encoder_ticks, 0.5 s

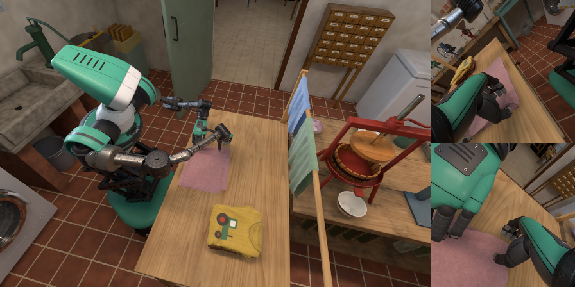R joints 101 2 -87 56 104 -66 -37, 574 130 847, -1 -12 -99, 4 99 -12, 45, tips 15 16 125, 21 77 125, 4 77 126, -12 77 122, -28 79 109. L joints 38 38 -15 119 86 -94 -43, 430 125 846, 0 -12 -99, -1 99 -12, 36, tips 15 -21 124, 21 -72 126, 4 -72 126, -13 -73 122, -28 -75 110. Torso joints 156. Base. Camera 666 -600 1732, -11 64 -76, 97 22 5
3199,2068,1056,2688,3229,1296,1630,45,15,16,125,21,77,125,4,77,126,-12,77,122,-28,79,109,2478,2484,1872,3398,3027,983,1562,36,15,-21,124,21,-72,126,4,-72,126,-13,-73,122,-28,-75,110,156,0,0,2048

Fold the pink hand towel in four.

3173,2063,1028,2677,3232,1331,1608,45,15,16,125,21,76,126,4,77,126,-12,77,122,-28,78,109,2434,2484,1863,3383,3004,1016,1514,36,15,-22,124,21,-72,126,4,-72,125,-13,-72,122,-28,-75,110,157,0,0,2048
